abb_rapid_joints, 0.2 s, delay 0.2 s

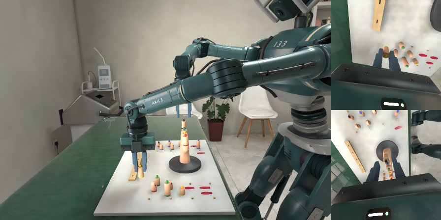R joints 103 19 -107 96 -79 76 -17, 445 -35 226, 0 0 -100, -100 -1 0, 35. L joints 84 14 -110 46 101 -70 -57, 604 160 92, 0 0 -100, -100 -3 0, 18. Torso joints 430. Base. Camera 478 810 452, 5 -97 -24, -100 -4 -4
T_ROB_R: MoveAbsJ [103.1,18.9,-107.2,95.7,-78.5,76.0,-17.0], vmax, fine, tool0;
T_ROB_R: g_MoveTo 35.4;
T_ROB_L: MoveAbsJ [83.7,14.5,-110.4,46.3,101.2,-70.1,-57.1], vmax, fine, tool0;
T_ROB_L: g_MoveTo 17.8;
Set_torso [429.8];
Set_base [0.0,0.0,0.0];

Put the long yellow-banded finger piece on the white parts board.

T_ROB_R: MoveAbsJ [103.0,18.7,-107.1,95.6,-78.7,75.8,-16.8], vmax, fine, tool0;
T_ROB_L: MoveAbsJ [81.9,13.7,-110.3,44.3,100.2,-68.3,-57.9], vmax, fine, tool0;
T_ROB_L: g_MoveTo 10.2;
Set_base [-0.2,-0.1,0.0];
